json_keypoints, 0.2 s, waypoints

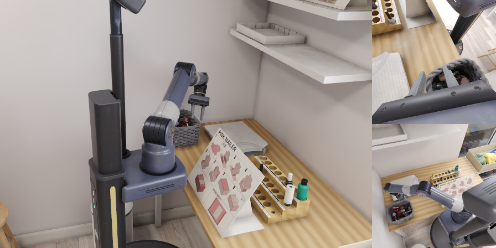R 440 354 173, -33 -48 -81, -94 24 23, 44. Base. Camera -482 -1271 1034, 42 80 -44, 89 -45 4
{"arm": {"points": [479.4, 411.6, 270.9, 470.4, 345.9, 165.9, 410.1, 361.6, 180.8]}, "base": [0.0, 0.0, 0.000]}

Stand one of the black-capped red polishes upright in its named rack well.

{"arm": {"points": [469.3, 423.5, 269.3, 461.3, 362.5, 161.4, 400.7, 369.4, 181.0]}, "base": [0.1, 0.0, 0.000]}
